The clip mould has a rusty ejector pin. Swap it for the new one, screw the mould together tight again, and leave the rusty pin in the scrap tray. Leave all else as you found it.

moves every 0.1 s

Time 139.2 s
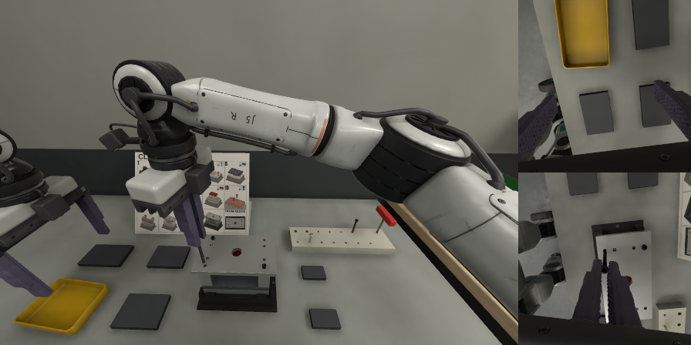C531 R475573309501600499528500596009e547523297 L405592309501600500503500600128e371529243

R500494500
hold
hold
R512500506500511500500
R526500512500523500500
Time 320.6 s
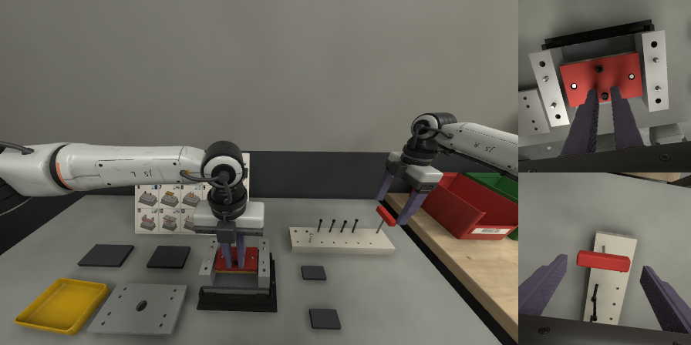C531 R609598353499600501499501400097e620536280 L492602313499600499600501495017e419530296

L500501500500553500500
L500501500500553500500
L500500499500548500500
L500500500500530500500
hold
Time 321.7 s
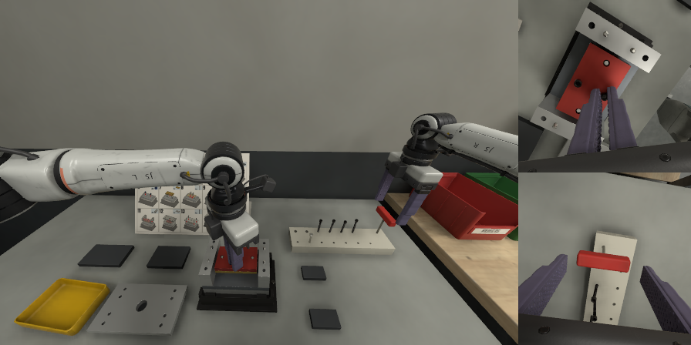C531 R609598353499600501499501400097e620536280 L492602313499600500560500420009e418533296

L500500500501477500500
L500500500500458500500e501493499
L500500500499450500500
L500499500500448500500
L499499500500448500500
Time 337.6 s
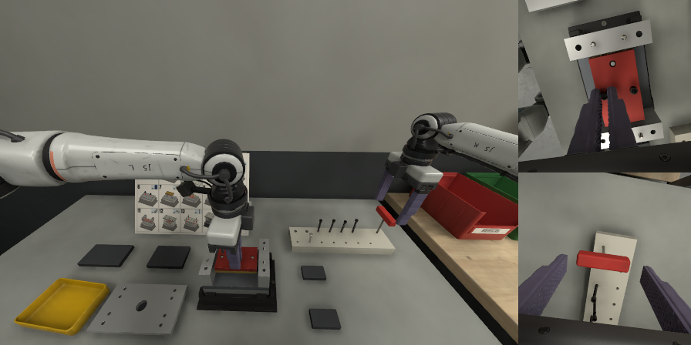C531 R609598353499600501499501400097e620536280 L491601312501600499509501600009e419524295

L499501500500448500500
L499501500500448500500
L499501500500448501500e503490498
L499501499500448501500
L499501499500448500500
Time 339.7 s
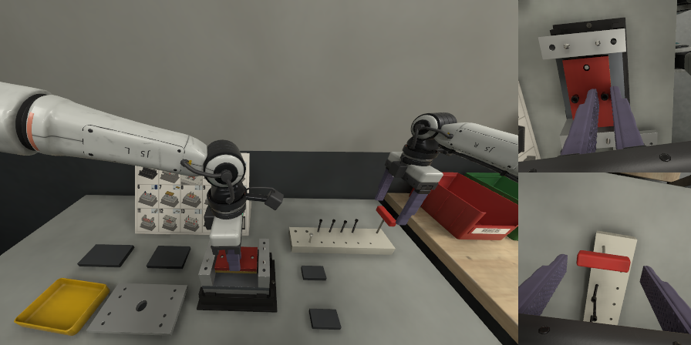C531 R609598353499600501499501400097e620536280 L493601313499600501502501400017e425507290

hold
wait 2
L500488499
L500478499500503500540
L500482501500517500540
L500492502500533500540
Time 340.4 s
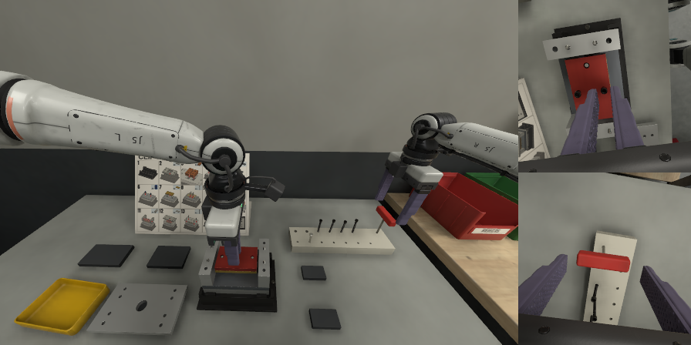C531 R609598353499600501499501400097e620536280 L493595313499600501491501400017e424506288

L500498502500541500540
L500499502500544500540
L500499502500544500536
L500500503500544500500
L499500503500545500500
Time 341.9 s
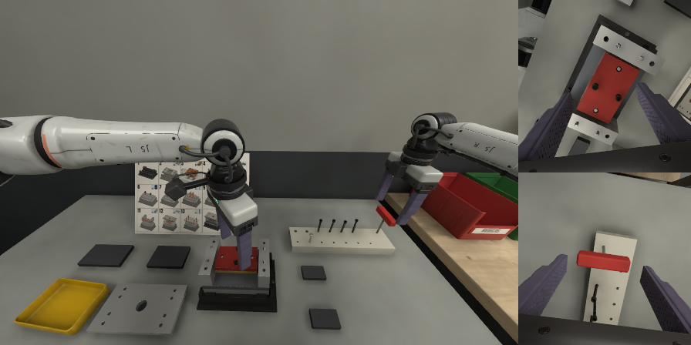C531 R609598353499600501499501400097e620536280 L490594315501600500451501587084e420522294

L500502501500542500500e499504501
L500504502500533500500
L500506502500522500500
L500505501500511500500
hold
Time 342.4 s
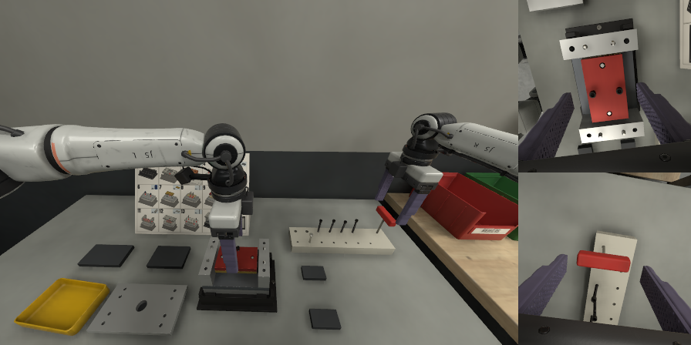C531 R609598353499600501499501400097e620536280 L490596317501600499503501600084e420524295

hold
L501509501
L502519503
L502521502
L501516501
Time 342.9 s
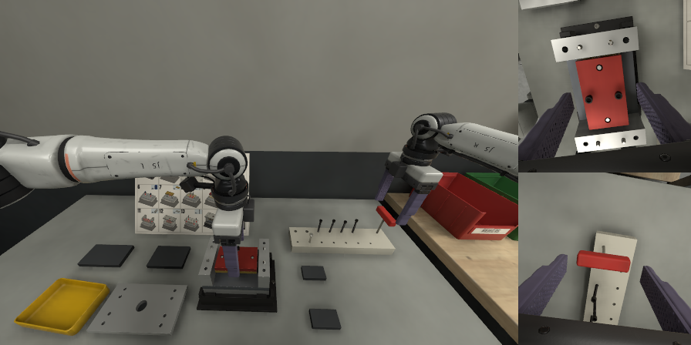C531 R609598353499600501499500400097e620536280 L491602317500600499503501600084e421527296

L500509500
hold
hold
L500499500500500500460
L500499500500500500460
L500500500500500500460
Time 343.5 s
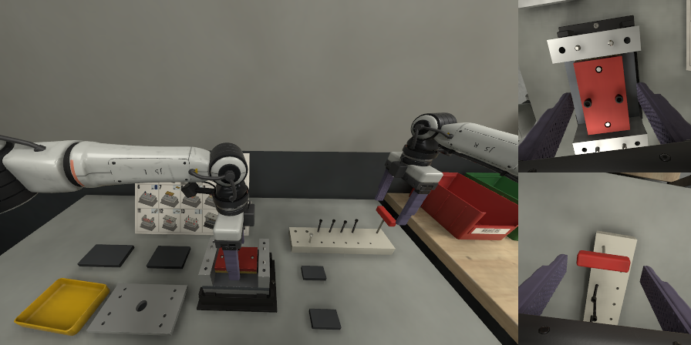C531 R609598353499600501499501400097e620536280 L491605317500600499503501600084e421529296

hold
L500500500500500500460
L500500500500500500460
L500500501500500500490
L500499501500500500490
L500498501500500500490
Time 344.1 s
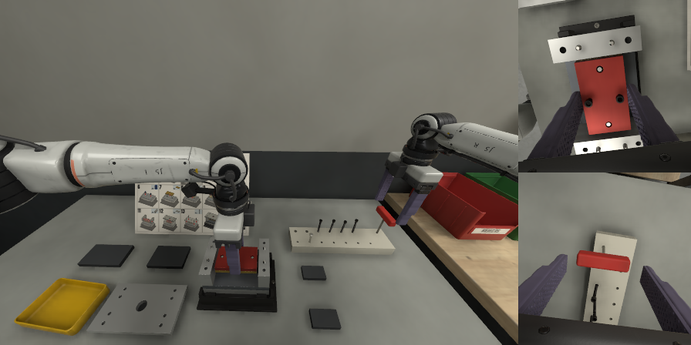C531 R609598353499600501499501400097e620536280 L491605317500600499503501600058e421529296

L500497500
L500495500
L500494500
L500493499
L500487499
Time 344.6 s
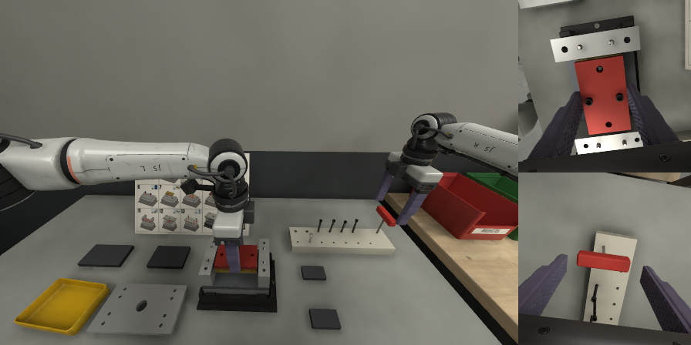C531 R609598353499600501499501400097e620536280 L491602317500600499503501600058e420528296

L500482499
L500478500
L501478500
L501487500
L500496500
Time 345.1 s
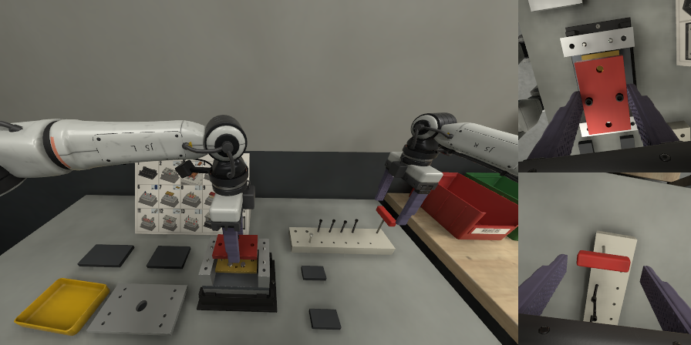C531 R609598353499600501499501400097e620536280 L491593317501600499503501600058e421523295

hold
hold
hold
L488500504
L473500508
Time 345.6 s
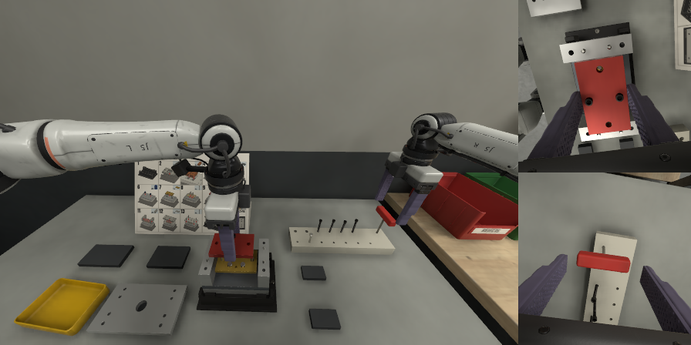C531 R609598353498600501499501400097e620536280 L487593318500600499503501600058e419524294

L461500512
L454499515e467502484
L450497517e466501481
L449496517e469503481
L449499517e473504482
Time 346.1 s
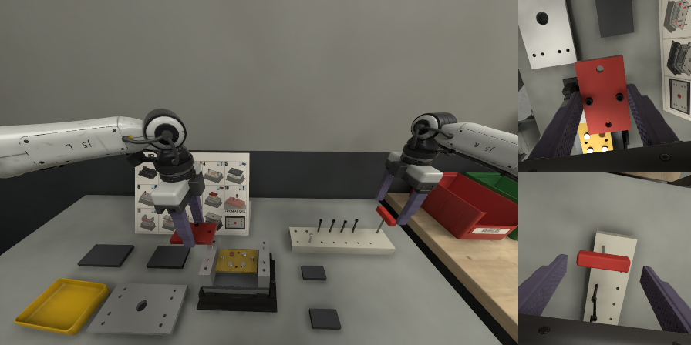C531 R609598353498600501499501400097e620536280 L464592326501600499503501600058e402526286

L449500518
L450500518
L451502515
L458511513
L468523511
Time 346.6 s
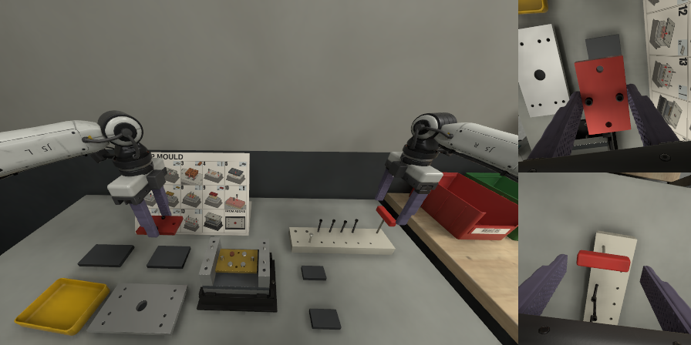C531 R609598353499600501499501400097e620536280 L436596336501600499503501600058e391530278

L483537507
L496546503
L502548500
L502545500e500514501
Re500497500 L500537499e501511501
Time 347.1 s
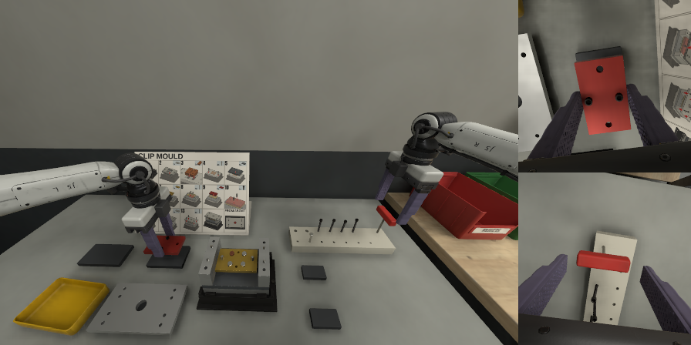C531 R609598353499600501499501400097e620536280 L433618337500600499503501600058e390538278

L500528499e501510502
L500519499
L500512499
L499507499
L499507499501500500526
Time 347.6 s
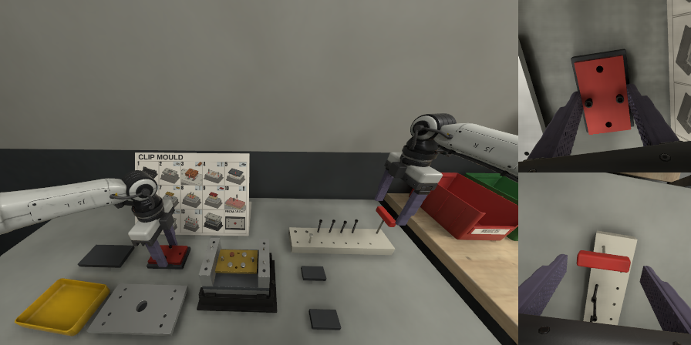C531 R609598353499600501499501400097e620535280 L433630336500600499503501600058e390543279

L500504500
L500503500
hold
hold
hold
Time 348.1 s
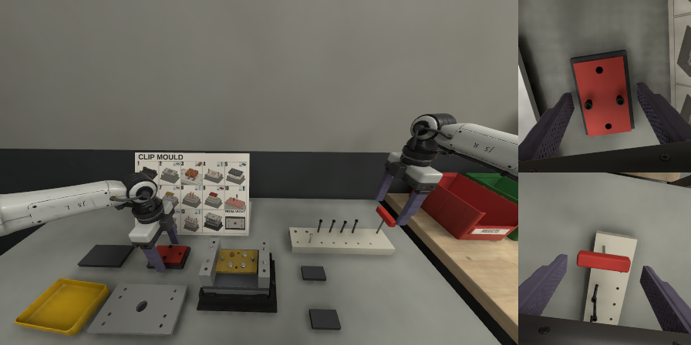C531 R609598353499600500499500400097e620535280 L433630336500600499503501600084e390544278

hold
hold
L500487500
L502473500500500500460
L506463499500497500460
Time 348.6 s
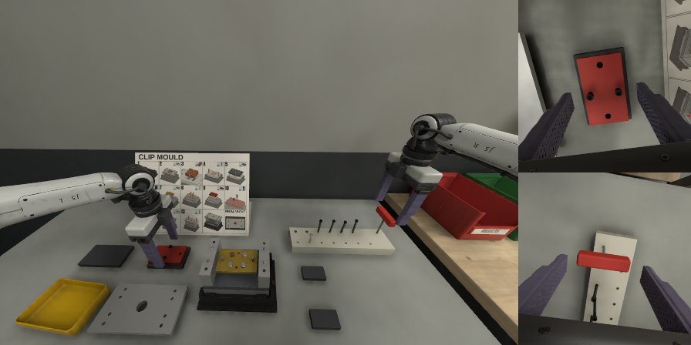C531 R609598353499600501499501400097e620535280 L433624336500600500503500600084e389542278

L511459496499493500460
L519459494499488500500
L526462493500485500460
L529465492500484500473e511481507
L529468491499483500500e513481508
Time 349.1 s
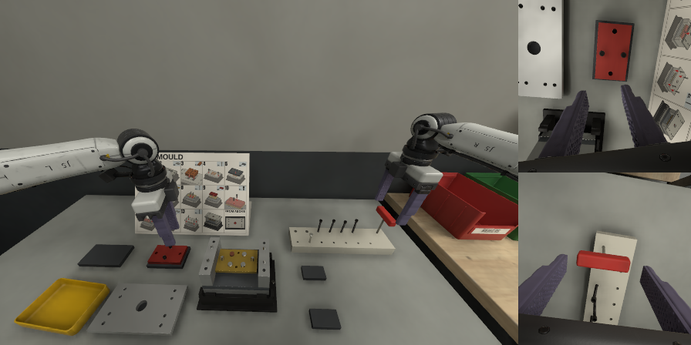C531 R609598353499600501499501400097e620535280 L444603333501600500480500598044e392532280

L532474491499483500500e515485510
L535481491500483500500e517486511
L539489490500483499500
L541494489500483499500
L542497488500483500500
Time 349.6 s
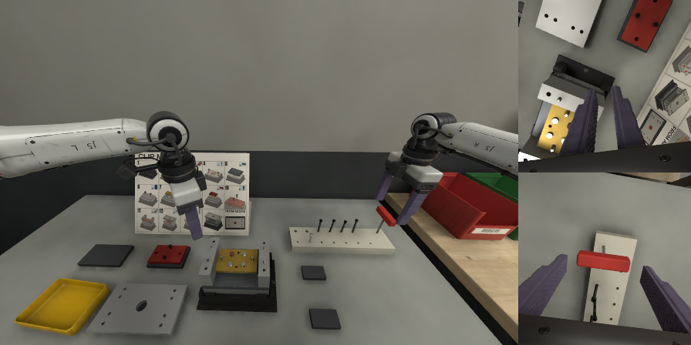C531 R609598353499600501499501400097e620535280 L467593326501600500446500584019e402525286

L543498488500483500500
L543498487500483499500
L540499488500484499500
L528510492500489500500
L515522497500494500500
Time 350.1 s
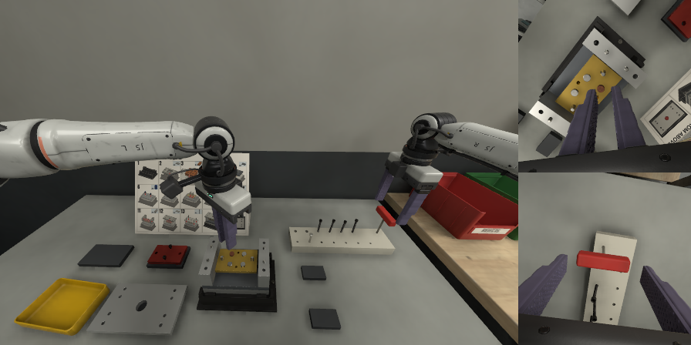C531 R609598353499600501499501400097e620535280 L486594320500600501427500568019e417523293

L505524499
L501519499
L500510499500500499500
hold
hold
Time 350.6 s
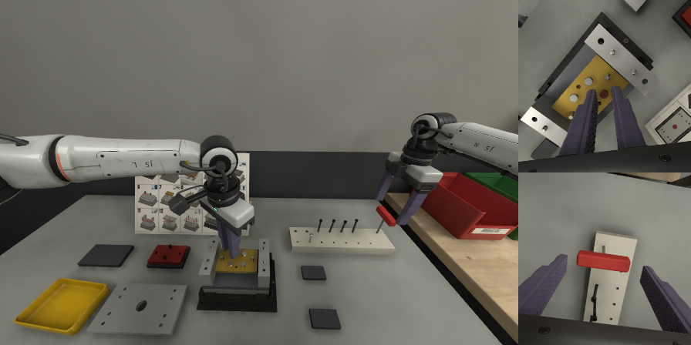C531 R609598353499600501499501400097e620535280 L487602320501600500425501566019e418527295

hold
L501505501
L501509501500500500481
L501507501
L500503500
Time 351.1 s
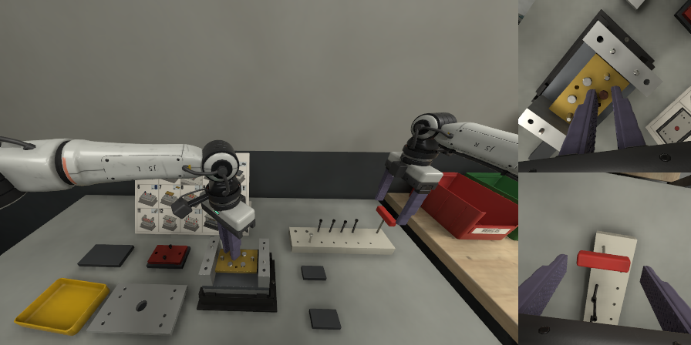C531 R609598353499600501499501400097e620535280 L487605320501600500425501566019e418528295

hold
hold
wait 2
L500499500
L500498500
L500496500e501494499
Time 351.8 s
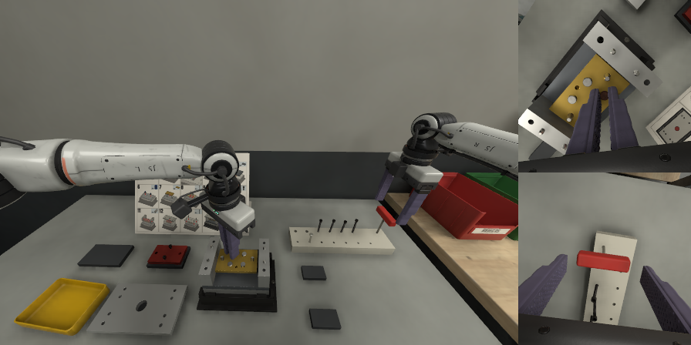C531 R609598353499600501499501400097e620535280 L487604320501600500425501566010e418528295

L500496500
L500495499
L500494499
L500489500
L500484500
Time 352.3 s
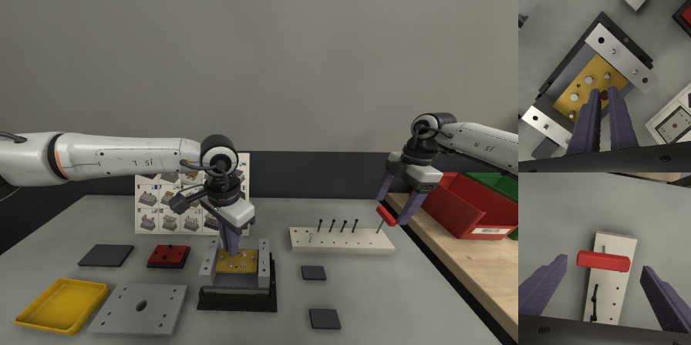C531 R609598353499600501499501400097e620535280 L487602320501600500425501566010e418525294

L499476500
L499469500
L500467500
L501468500
L501473500
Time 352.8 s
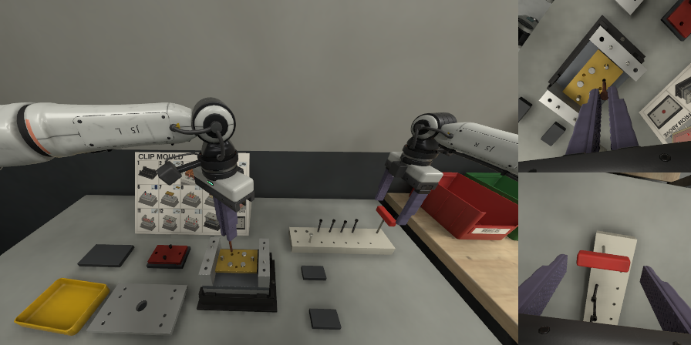C531 R609598353499600501499501400097e620535280 L487585320501600500425501566010e418518292

L501480500
L500489500
hold
L500500501
hold
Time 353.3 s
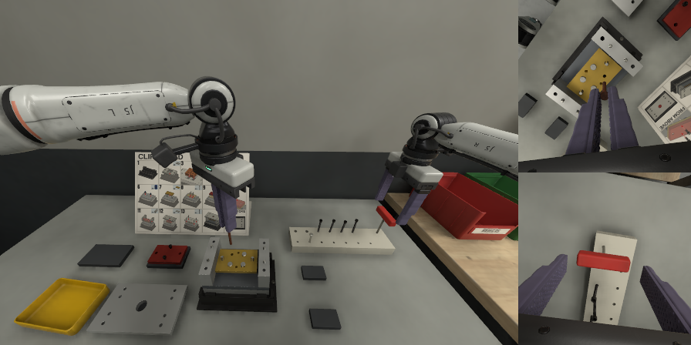C531 R609598353499600501499501400097e620535280 L487579320501600500425501566010e419516292

L498500500500501500500
L488500498500504499500
L476500495500507497500
L464500493499510496500
L455500491499512496500
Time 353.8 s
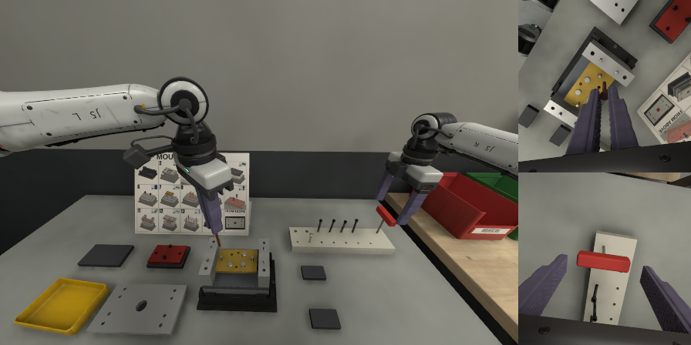C531 R609598353499600501499501400097e620535280 L478579318505600500432503574010e408519287

L451499491500513496500e454511471
L450499491500513495500e457510467
L451499490500513495500
L452499490500513496500
L453499491501513496500
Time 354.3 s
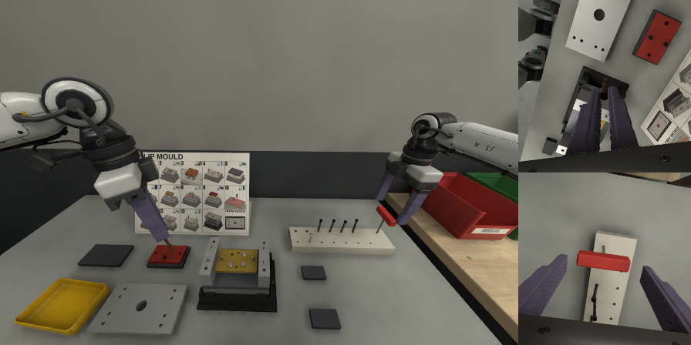C531 R609598353498600501499501400097e620535280 L450579313515599499453508588010e384526269

L452499492501513496500
L451499492501513496500
L450499492501513496500
L450500492502514496500
L450500492502514495500
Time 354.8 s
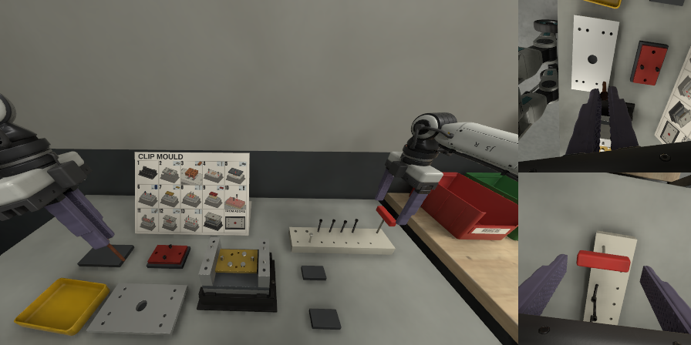C531 R609598353498600501499501400097e620535280 L423578309523597497478508597010e372535250

L450500493502513495500
L451499493503513496500
L451499491503513496500
L452501491503512496500
L458509492503511496500
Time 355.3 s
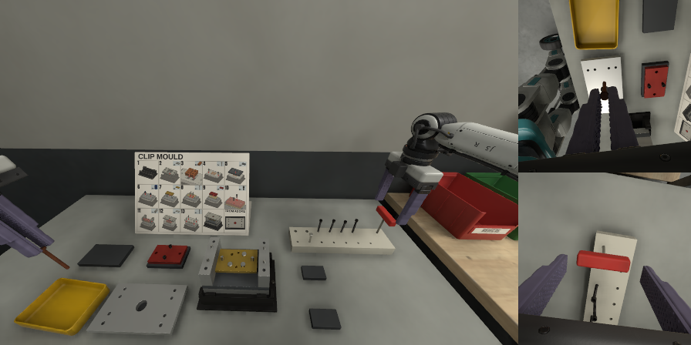C531 R609598353499600501499501400097e620535280 L395578305532594496503504600010e369539237

L467520494503509497500
L481535498502506499500
L494545500
L500544500
L501537500
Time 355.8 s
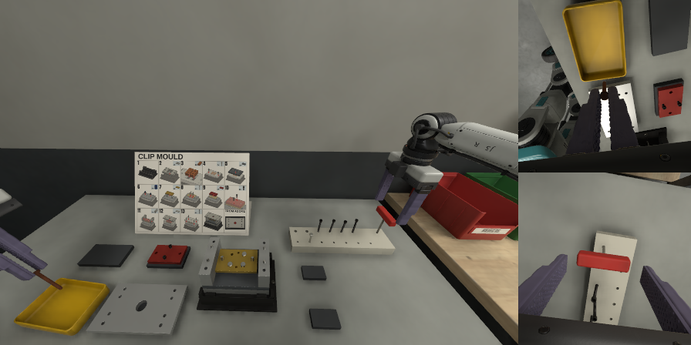C531 R609598353499600501499501400097e620535280 L386597303535594495512501599010e368542232

L501528499
L500520499
L499510500
hold
hold
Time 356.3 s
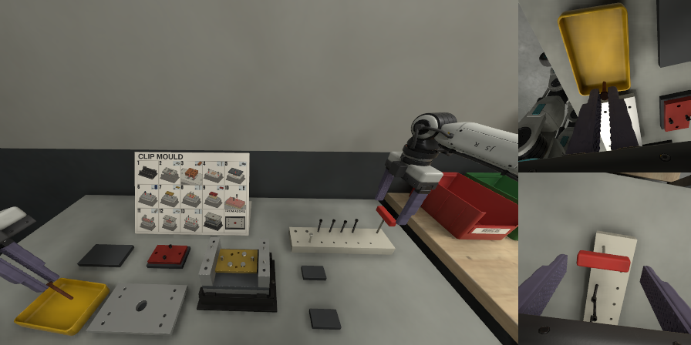C531 R609598353499600501499501400097e620535280 L386607303535594495512501599010e368543231

hold
L499511499
L498521498
L498521498500501500500
L498517498
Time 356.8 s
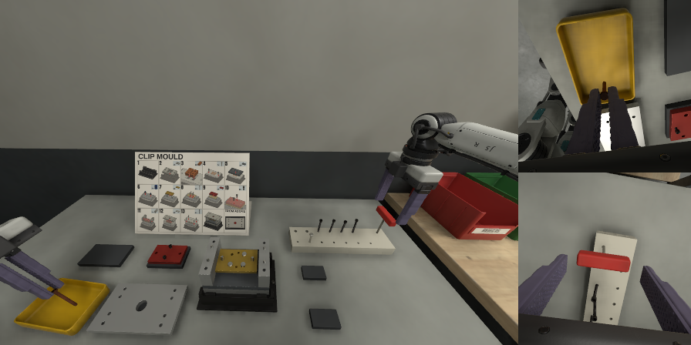C531 R609598353499600501499501400097e620535280 L386614303535594495513501599010e368544231

L497514499
L495511500
L492509501
L489508501
L488510501
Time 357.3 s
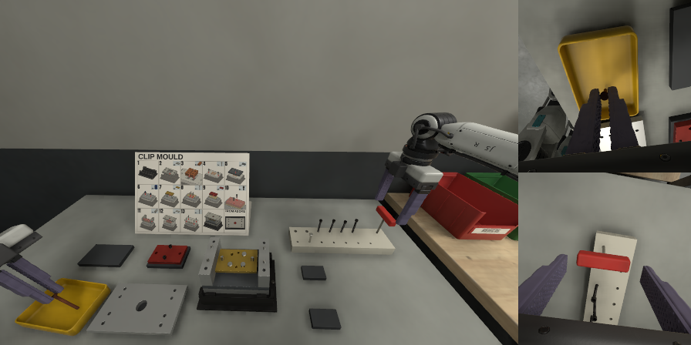C531 R609598353499600501499501400097e620535280 L381620303535594495513501599010e368544232

L487512502
L488513503
L490513503
L492513502
L493513501
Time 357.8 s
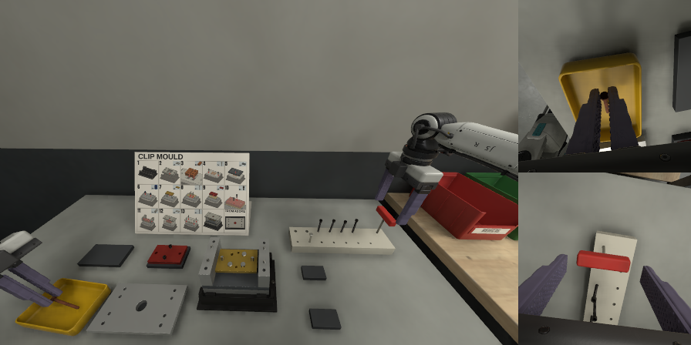C531 R609598353499600501499501400097e620535280 L376627304535594495513501599010e368545235

L495512500
L497510500500500500514
L498506500500500500510
L499502500
hold
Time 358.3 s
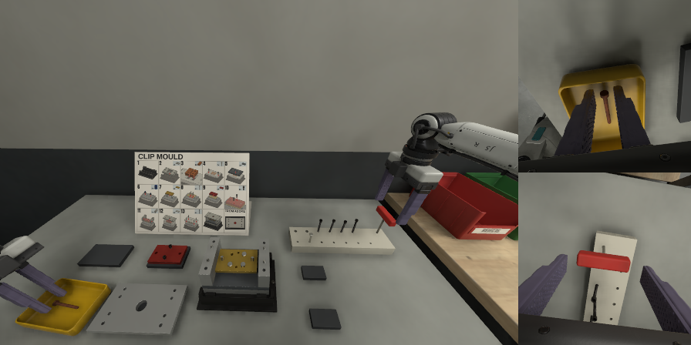C531 R609598353499600501499501400097e620535280 L374630304535594495513501599024e369546237

L500500500
hold
hold
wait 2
R487500498500501500460 L500489500
R472501496500501500460 L500476500
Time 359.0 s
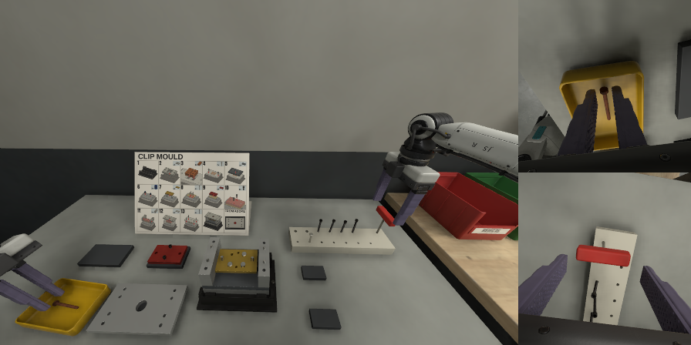C531 R605598352499600501498501400097e620535280 L374627304535594495513501599020e368546236

R460500495500500499460 L500464500
R453500494 L502457501500500500540
R451499494500500500460 L510458502500499503540
R451499494500500501461 L520462503500498506540
R451500493 L529469505500498509540
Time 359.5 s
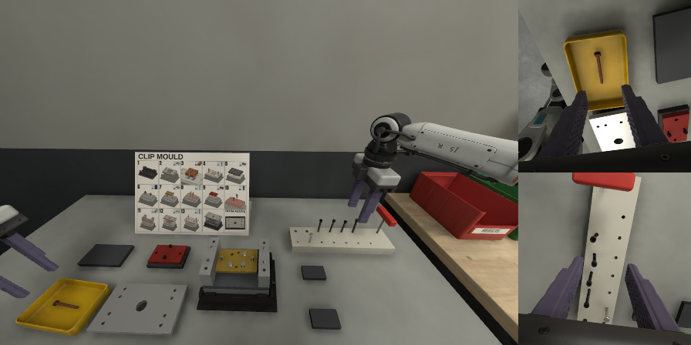C531 R579598349500600501498501400045e616535284 L380605305528596496511501599056e368543232

R451500492 L535475507500497511538
R449500492e481494513 L538478507500497512500
R448502493500501501500 L537480507500497512500
R452506493 L532482507501497510500e505493520
R459513493 L526486506501497508500e504492518
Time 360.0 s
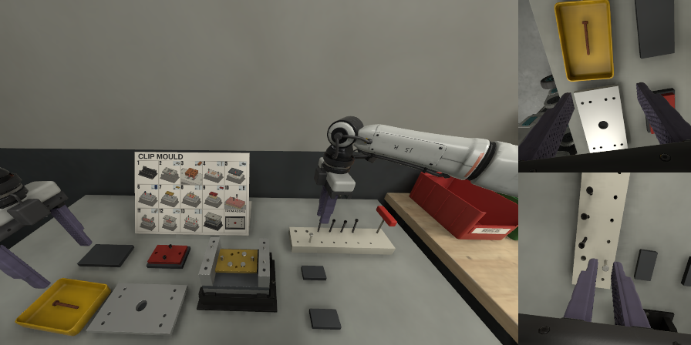C531 R554599345499600501497501400019e605533291 L398594309508600498505501600083e369541240

R477524496 L520490504501498506500e504493515
R493531498 L514494502500499504500
R500527500 L507497501
R500519501 L503499501500500500500
R500510501 L500500500
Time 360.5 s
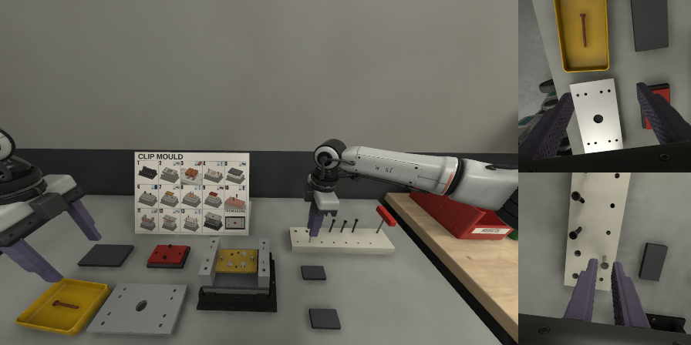C531 R548613344499600501497501400019e602539293 L404591310501600499503501600083e371539245

L500500500500500500500
L500500500
hold
R500501500
R499505500
R500510499
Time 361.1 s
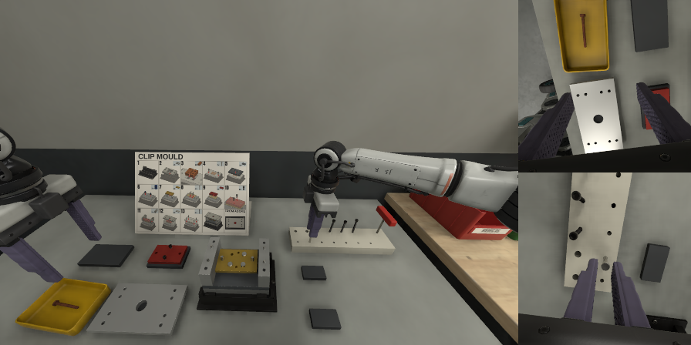C531 R548614345499600501497501400019e602540293 L404591310501600499503501600083e371539245

R500508499
hold
hold
R500499500500500500481
hold
R500500500
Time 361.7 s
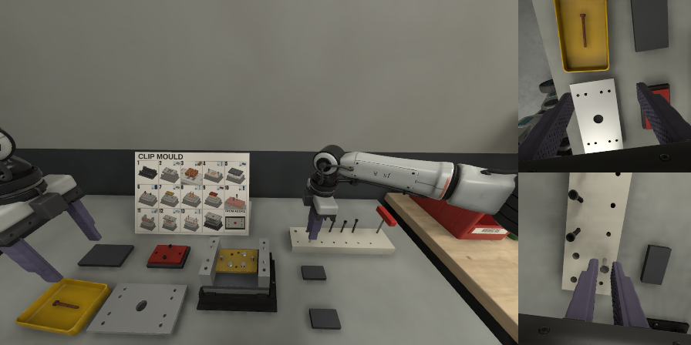C531 R548616344499600501497501400011e602540293 L404591310501600499503501600083e371539245

hold
hold
R500499500
R500498500
R500497500
R499497500
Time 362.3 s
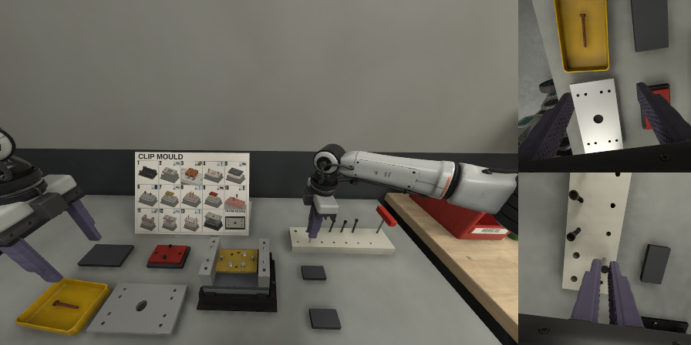C531 R548615344499600501497501400010e602540293 L404591310501600499503501600083e371539245

R499496500
R500494500
R501490500
R501486500
R500484500
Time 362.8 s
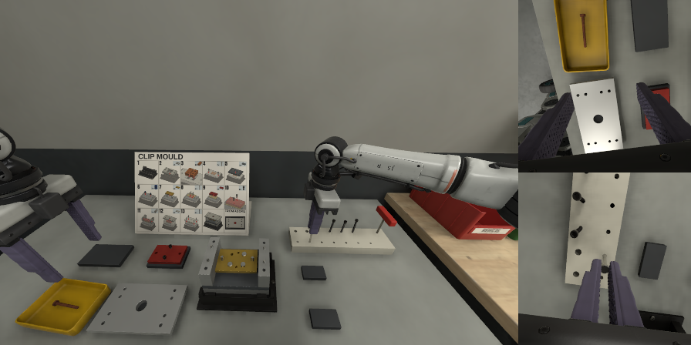C531 R548609344499600501497501400010e602538293 L404591310501600499503501600083e371539245

R499484500
R499490499
R500496500
hold
hold
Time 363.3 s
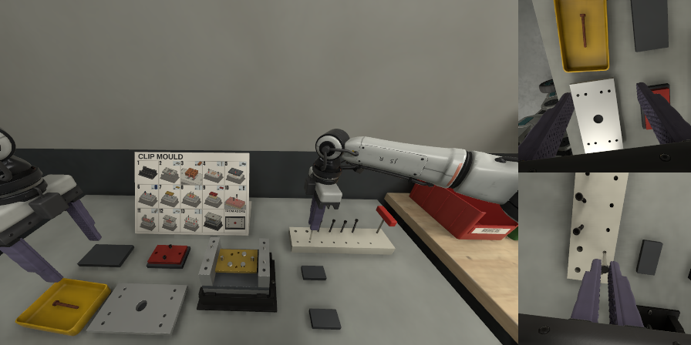C531 R548606344499600501497501400010e602536293 L404591310501600499503501600083e371539245

R489491496500495500500
R478480492500490500500
R469472488500486499500
R464468485500483500500
R462465484500481500500
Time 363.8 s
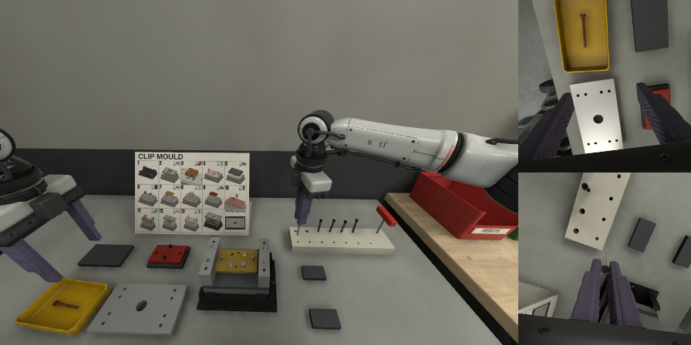C531 R534592339499600501521501402010e596531295 L404591310501600499503501600083e371539245

R462464483500481500500
R460467483499482500500
R458471483499482500500
R455480483500482500500
R452488481500482500500
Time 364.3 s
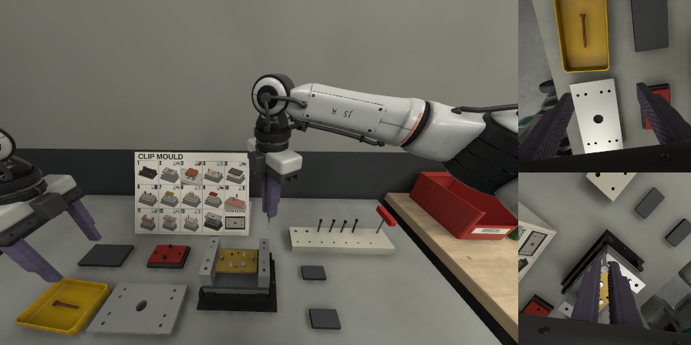C531 R510577329499600500554500416010e579523299 L404591310501600499503501600083e371539245

R451493480500482500500
R452496480500482501500
R461505484500486501500
R472513489500490501500
R486518495500495501500
